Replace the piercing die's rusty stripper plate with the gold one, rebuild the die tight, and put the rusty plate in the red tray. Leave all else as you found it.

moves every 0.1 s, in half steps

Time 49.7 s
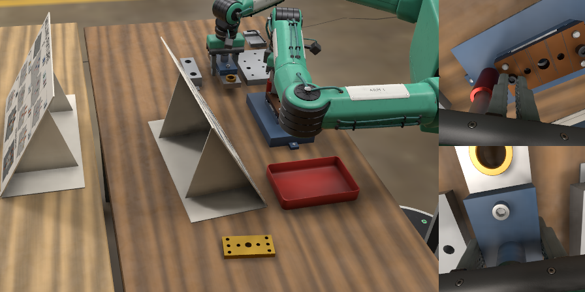C537 R519736653500600500403500475056e595672710 L555721607499600500472500404010e561674515

L510498499502386498500
L510498499502384498500
L510498501502384498500
L510498501502392498500
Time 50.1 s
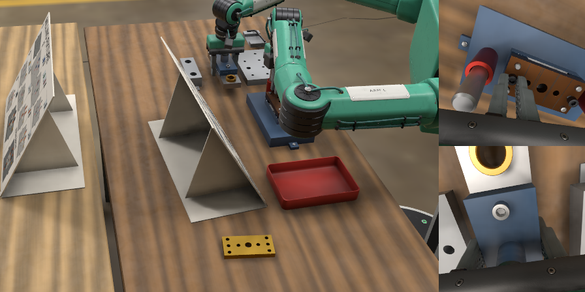C537 R519736653500600500403500475056e595672710 L555721607500600500552500415010e561674515

L508498501502432498500e500502504
L508498503502474498500e498496502
Le500500504
hold
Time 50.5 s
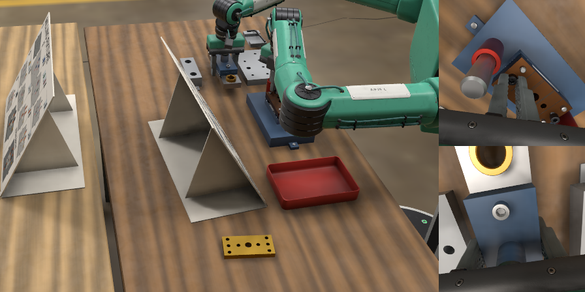C537 R519736653500600500403500475056e595672710 L556721607500600500576500435010e561673515

hold
L508498503500548500515
L508498503500594500509
L506498501500616500500
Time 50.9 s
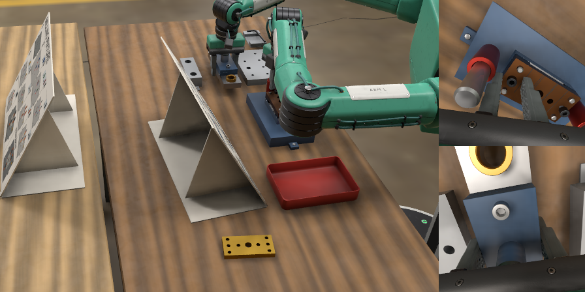C537 R519736653500600500403500475056e595672710 L556721607500600499560500420025e561674515

L504498498500616500500e498500500
L504496498500616500500
L504496498500616500500
L504498498500616500500
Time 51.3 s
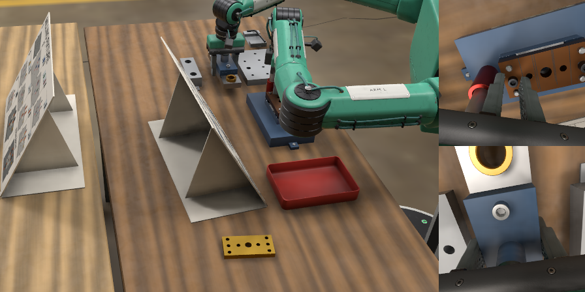C537 R519736653500600500403500475056e595672710 L556721607500600500471500404019e561674515

L502496498500616500500
L502496498500616502500e500502502
L504498498500616502500
L504498496500616500500
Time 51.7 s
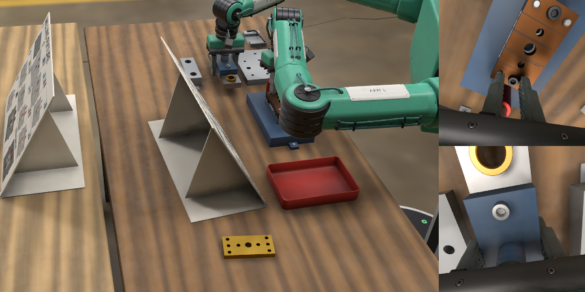C537 R519736653500600500403500475056e595672710 L556721607500600500409500458019e561674515

L504498496500616500500e500500502
L502496498500616502500
L504496498500616502500
L504498498500616502500
